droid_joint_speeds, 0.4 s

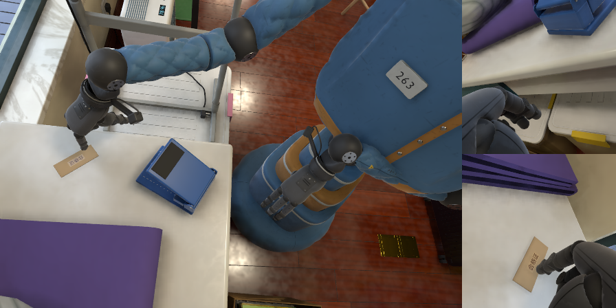R joints 33 20 5 72 7 -79 -3, 564 -450 75, -24 -11 -96, 96 -20 -22, 70, tips 19 -12 122, 29 104 124, 6 44 77, -13 40 69. L joints -1 1 -58 102 -35 -79 58, 296 -41 -1, 0 0 -100, -100 0 0, 96, tips 17 13 122, 29 -106 123, 6 -107 125, -18 -107 121. Torso joints 405. Camera 623 -81 710, -38 -18 -91, -72 67 17

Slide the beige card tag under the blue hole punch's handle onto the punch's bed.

[0.02, -0.04, 0.03, -0.04, -0.11, 0.02, 0.20, 0.26, 0.000, 0.000, 0.000, 0.000, 0.000, 0.000, 0.000, 0.000, 0.000, 0.000, 0.000, 0.000, 0.00, 0.00, 0.00, 0.00, 0.00, 0.00, 0.00, 0.00, 0.000, 0.000, 0.000, 0.000, 0.000, 0.000, 0.000, 0.000, 0.000, 0.000, 0.000, 0.000, 0.000]
